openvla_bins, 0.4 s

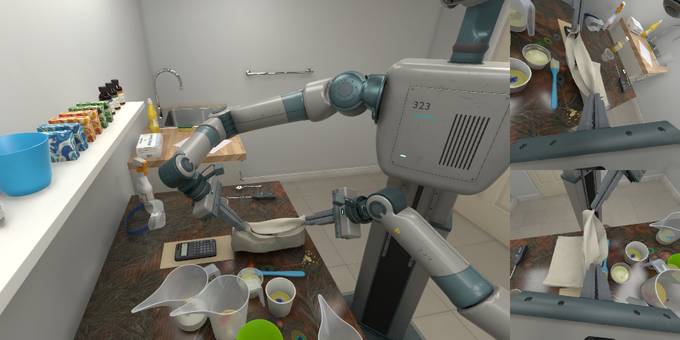R -45 167 799, 59 64 50, 0 62 -78, 2. L 172 157 820, -51 30 81, 4 -93 37, 3. Camera 1508, 0 -89 -46

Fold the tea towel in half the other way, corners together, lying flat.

119 124 162 117 90 115 1 125 128 158 160 105 113 0
